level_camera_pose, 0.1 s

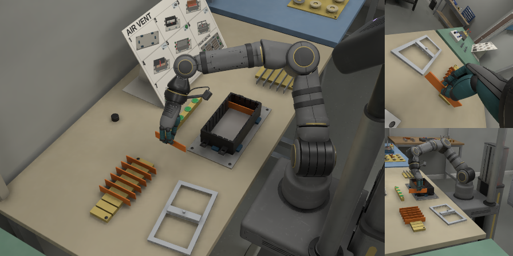R -79 951 892, -2 100 -1, -50 -2 -86, 0, tips 12 32 104, 20 45 105, 5 44 105. Base. Camera 1922, -1 71 70, 100 2 0
R480738473498600499450498414000t500500500i500500500m500500500 B500500500

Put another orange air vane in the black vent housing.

R494737485498600499450498414000t500503499i500499500m500498499
